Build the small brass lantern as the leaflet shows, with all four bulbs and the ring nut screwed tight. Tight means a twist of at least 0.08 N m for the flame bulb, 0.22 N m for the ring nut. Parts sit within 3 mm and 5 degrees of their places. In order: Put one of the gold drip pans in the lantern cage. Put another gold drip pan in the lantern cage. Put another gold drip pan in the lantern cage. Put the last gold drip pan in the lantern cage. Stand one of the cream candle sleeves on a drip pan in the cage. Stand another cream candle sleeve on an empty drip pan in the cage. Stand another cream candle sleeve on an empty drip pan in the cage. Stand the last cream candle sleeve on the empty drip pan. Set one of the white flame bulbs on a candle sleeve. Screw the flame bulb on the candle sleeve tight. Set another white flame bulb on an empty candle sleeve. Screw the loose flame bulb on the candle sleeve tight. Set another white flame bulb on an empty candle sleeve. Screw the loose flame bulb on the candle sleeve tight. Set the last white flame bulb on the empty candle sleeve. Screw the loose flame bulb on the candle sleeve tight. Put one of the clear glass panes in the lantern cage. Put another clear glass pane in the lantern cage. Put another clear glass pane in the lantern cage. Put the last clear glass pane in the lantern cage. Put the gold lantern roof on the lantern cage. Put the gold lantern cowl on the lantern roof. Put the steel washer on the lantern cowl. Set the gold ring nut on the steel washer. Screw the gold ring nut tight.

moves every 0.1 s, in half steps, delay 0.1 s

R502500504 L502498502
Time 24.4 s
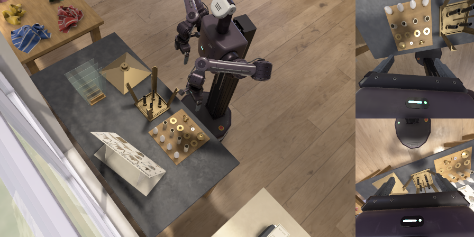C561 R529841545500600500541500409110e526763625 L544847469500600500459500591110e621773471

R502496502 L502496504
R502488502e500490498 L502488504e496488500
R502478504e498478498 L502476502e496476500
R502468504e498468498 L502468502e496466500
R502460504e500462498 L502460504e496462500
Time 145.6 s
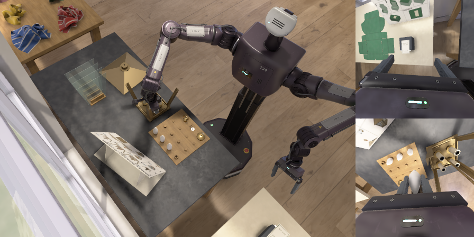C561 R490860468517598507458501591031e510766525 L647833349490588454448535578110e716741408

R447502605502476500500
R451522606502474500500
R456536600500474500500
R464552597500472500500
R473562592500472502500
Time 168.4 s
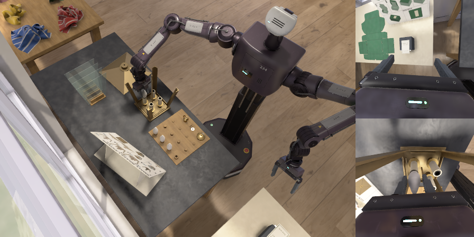C561 R473898511516598489554500584040e514787553 L647833349490588454448535578110e716740408

R502498498500386500500
R502496500500384500500e485494444
R502496502500384502500
R504498502500388502500
R504498502502410500500
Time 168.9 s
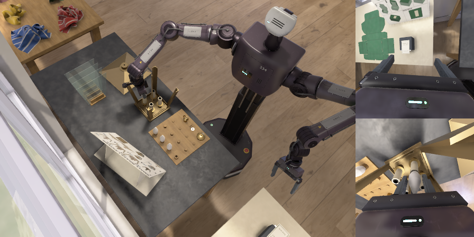C561 R473898511516598509450500586040e511786541 L647833349490588454448535578110e716740408

R502498502502436500487
R502500500500462500500
hold
R502498500500530500500
R502498502500570500500
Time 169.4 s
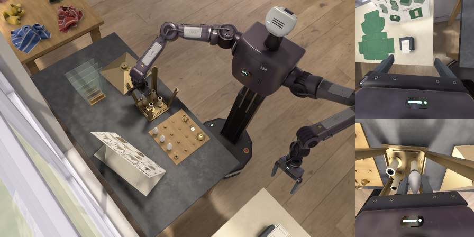C561 R473898511514598513432500573031e510786540 L647833349490588454448535578110e716740408

R502498502498596500500
R502498502500610500495
R502498502500614500500e509504531
R502498502500616500500
R502498502500616500500
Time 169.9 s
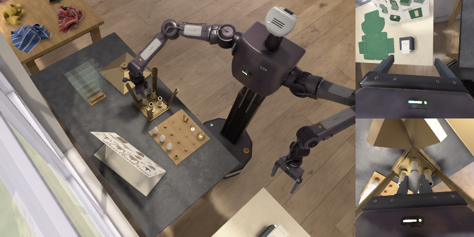C561 R473898511519598494528500596031e513788549 L647833349490588454448535578110e716740408

R502498502500610500500
R502498502500588500500
R502498502500566500514
R502498502500540500509
R502498502502518500500
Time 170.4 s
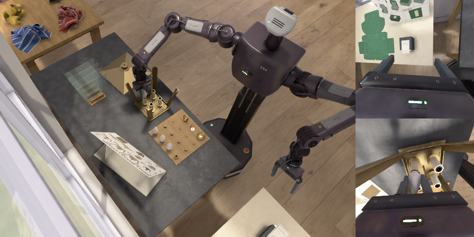C561 R473898511510598483586500551038e517787559 L647833349490588454448535578110e716740408

R504498500500506500500
hold
R502498500500500500500
hold
hold
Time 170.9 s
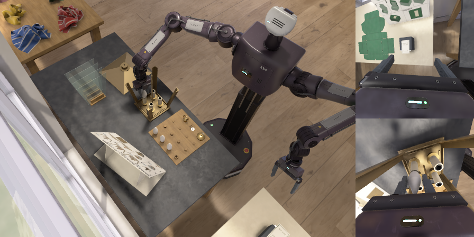C561 R473898511509598483587500549040e517787559 L647833349490588454448535578110e716740408

hold
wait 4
R504498498500462500500
R504498500500424500500
R502498500500404500500e481502448
R502498500500392500500
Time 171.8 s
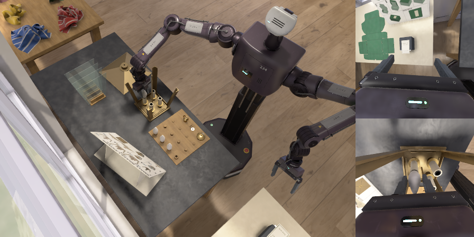C561 R474898511516598489554500584040e514788553 L647833349490588454448535578110e716740408

R500498500500386502500
R504498502500384502500
R504498502500384500500
R504498502502388500500
R502498502500410502500
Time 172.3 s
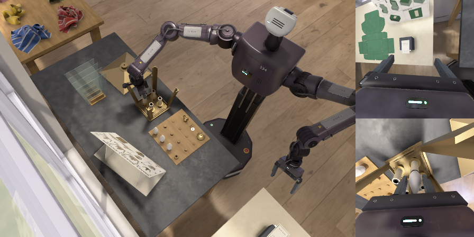C561 R473898511516598510449500586040e511787541 L647833349490588454448535578110e716740408

R502498502500436500487e496486481
R502498502500462500500
hold
R502500502500530500500
R502500500500570500500
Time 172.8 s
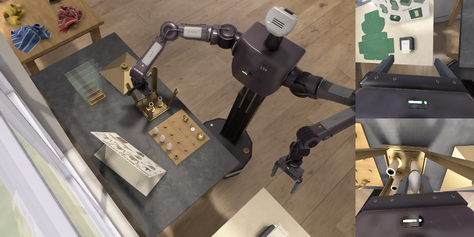C561 R473898511514598513432500573031e510785540 L647833349490588454448535578110e716740408

R504500500500596500500
R504500500500610500500
R504500500500614500495
R504500500500616500500
R504500500500616500500
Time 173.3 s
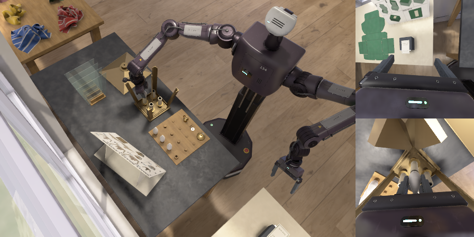C561 R473898511518598495528500596031e513788549 L647833349490588454448535578110e716740408

R504500500500610500500
R504500500500590500500
R504500500500564500514
R502500498500538500509
hold
